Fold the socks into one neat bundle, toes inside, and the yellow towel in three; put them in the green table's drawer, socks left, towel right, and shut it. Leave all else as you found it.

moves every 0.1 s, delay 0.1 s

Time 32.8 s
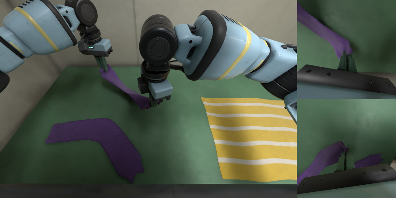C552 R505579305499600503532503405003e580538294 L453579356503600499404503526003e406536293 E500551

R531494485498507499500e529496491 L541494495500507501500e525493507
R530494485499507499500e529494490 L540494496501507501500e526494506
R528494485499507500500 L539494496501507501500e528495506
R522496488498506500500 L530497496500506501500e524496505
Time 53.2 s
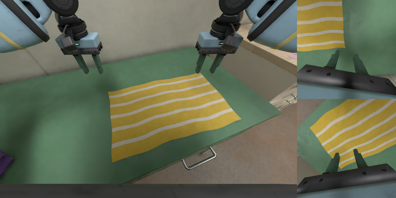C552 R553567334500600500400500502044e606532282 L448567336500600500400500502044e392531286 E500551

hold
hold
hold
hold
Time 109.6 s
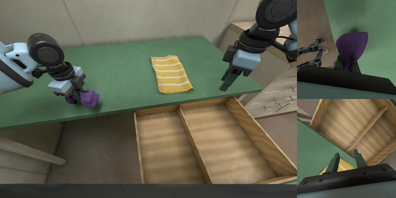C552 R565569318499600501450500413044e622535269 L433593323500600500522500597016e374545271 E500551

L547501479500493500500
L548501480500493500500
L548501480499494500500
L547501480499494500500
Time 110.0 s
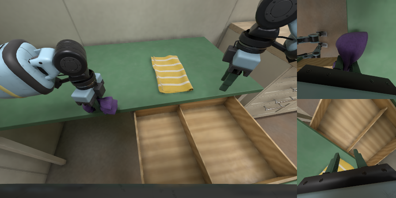C552 R565569318499600501450500413044e622535269 L454594313500600500513500599016e382546279 E500551

L547501479499493499500e531500521
L547501479499493499500e532500520
L547501480500493500500e536501520
L547502480500493500500e540501519
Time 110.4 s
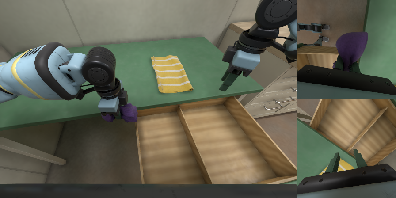C552 R565569318499600501450500413044e622535269 L475594304500600499504501600016e396546288 E500551

L547501480500494500500
L547501480499494500500
L548501480499493499500
L547502480500493499500
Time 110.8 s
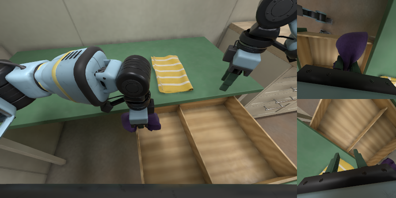C552 R565568318499600501450500413044e622535269 L495595294500600499495501600016e416547296 E500551

L546501480500493500500
L545501480500494500500e546498503
L535501485500495499500
L523500491500496499500
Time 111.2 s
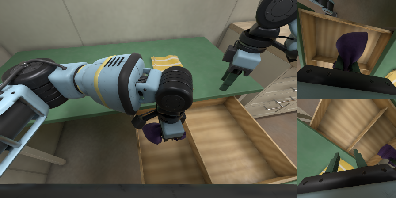C552 R565569318499600501450500413044e622535269 L515596285500600499486501599016e437547298 E500551

L511500495
hold
L500500500
hold
hold
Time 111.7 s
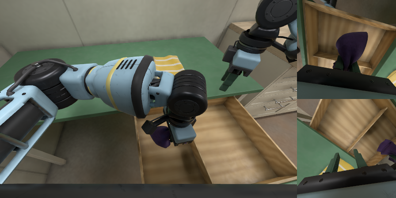C552 R565569318499600501450500413044e622535269 L519596284501600499484501599016e443547298 E500551

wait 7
L500510500
L500522500
L501533501500499501500
L502540501
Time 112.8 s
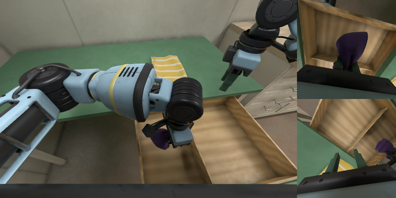C552 R565569318499600501450500413044e622535269 L520602284501600499484501599016e443550297 E500551

L502544500
L501544500e501520496
L501544500
L501542500
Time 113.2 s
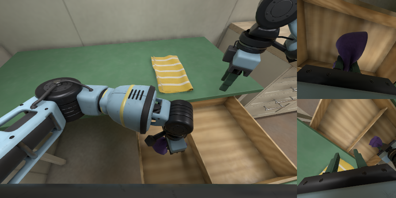C552 R565569318499600501450500413044e622535269 L520622284500600499483501599016e444560296 E500551

L501536500
L500529500501500500515
L500521499501500500506
L499514499500500500526
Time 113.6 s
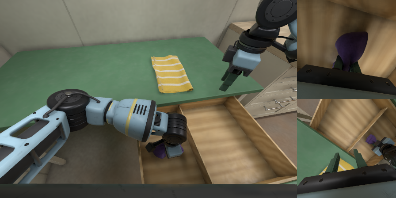C552 R565569318499600501450500413044e622535269 L520637284500600500484500599028e445568293 E500551

L499507500
L498502501500500500539
L498500500
L498500499500500500534
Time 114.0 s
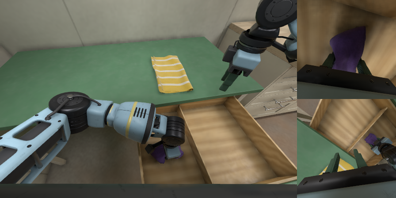C552 R565569318499600501450500413044e622535269 L520639284500600500484500599064e445570293 E500551

L498500500
L498500500500500500511
hold
L499500500
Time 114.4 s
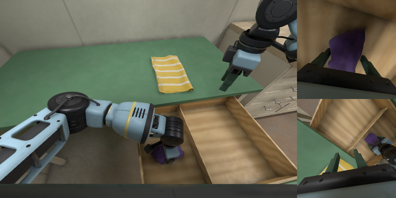C552 R565569318499600501450500413044e622535269 L519639284500600500484500599092e444570293 E500551

hold
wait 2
L500491500
L500480500e500486505
L500466500
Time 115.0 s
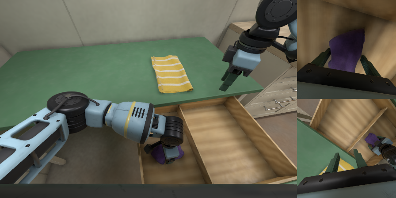C552 R565569318499600501450500413044e622535269 L519638284500600500484500599092e443570293 E500551

L500455500
L500451501
L500451501500499501496
L497453502
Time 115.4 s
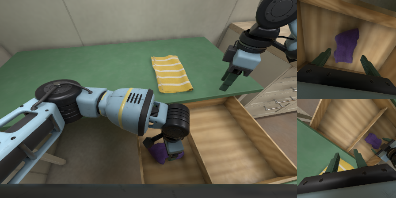C552 R565569318499600501450500413044e622535269 L519620284500600500484500599092e442560296 E500551

L493456505500498500494e493475504
L482466514500496500500e482479503
L471474521500493500495e469483502
L465479525499491500500
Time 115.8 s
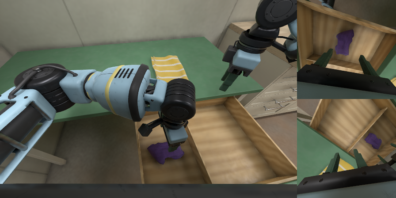C552 R565569318499600501450500413044e622535269 L515601287500600500480500598082e438550298 E500551

L462481527499491500494
L462482527500491501500
L462482527500491501494
L462482527500491500500
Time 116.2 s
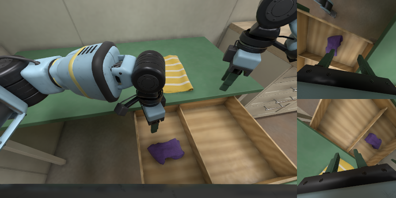C552 R565568318499600501450500413044e622535269 L499592298500600500467500594071e422545297 E500551

L463482527500491500495
L462482528500490501500
L462481527500490501494e474488490
L462481527501491500500e475488489
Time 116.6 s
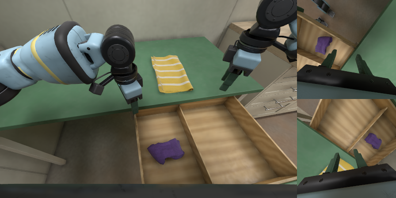C552 R565568318499600501450500413044e622535269 L482583311500600499454501589060e408541293 E500551

L462482527501491500494e477491489
L462482528500491501500e481491490
L462482527500491501496
L463481527501491500500
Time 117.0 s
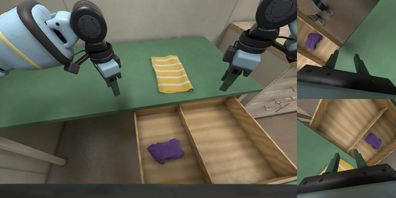C552 R565569318499600501450500413044e622535269 L465575323500600500442500581048e398537289 E500551

L464483526500491500500
L471487521500493501500
L481491514500495501500
L491495507
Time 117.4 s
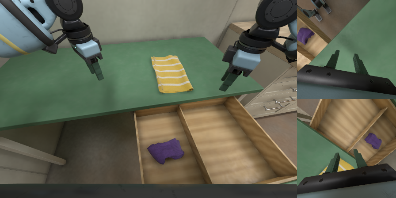C552 R565569318499600501450500413044e622535269 L450568334500600499432501573044e393534286 E500551

hold
L500500500501500500500
hold
hold
